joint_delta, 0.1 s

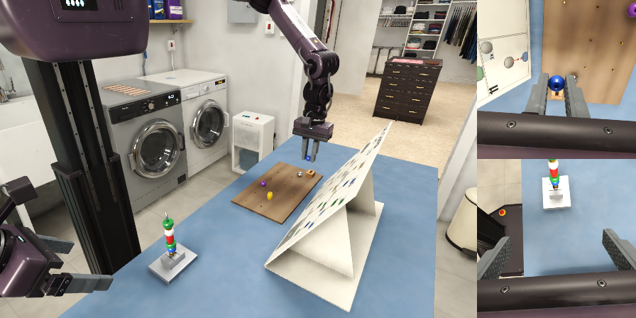R joints -13 51 -4 102 -75 1 4, 326 -222 162, 0 67 -74, 100 1 0, 110. L joints 81 62 -121 80 -51 2 20, 443 434 117, 0 0 -100, -100 0 0, 19. Torso joints 916. Base. Camera 704 -319 510, -52 72 -47, 81 58 0

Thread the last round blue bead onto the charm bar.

R501500500499500500500500 L516511519578465460550498 B500500500
